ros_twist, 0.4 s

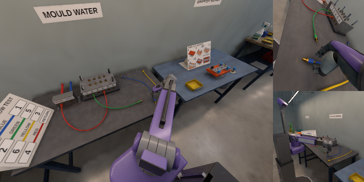R 389 -385 58, -11 -1 -99, 73 68 -9, 35, tips 15 23 122, 23 72 123, 7 73 122, -9 31 78, -18 32 70. Base. Camera 18 122 808, 53 -40 -75, -60 -80 0

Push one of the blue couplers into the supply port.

twist: {linear: {x: -0.011, y: -0.002, z: -0.006}, angular: {x: 0.14, y: 0.02, z: 0.81}}
gripper: {position: 0.035}
thumb: {thumb_x: 0.000, thumb_y: 0.000, thumb_z: 0.000}
index: {index_x: 0.000, index_y: 0.000, index_z: 0.000}
middle: {middle_x: 0.000, middle_y: 0.000, middle_z: 0.000}
ring: {ring_x: 0.000, ring_y: 0.000, ring_z: 0.000}
little: {little_x: 0.000, little_y: 0.000, little_z: 0.000}
cmd_vel: {linear: {x: 0.000, y: 0.000}, angular: {z: 0.000}}
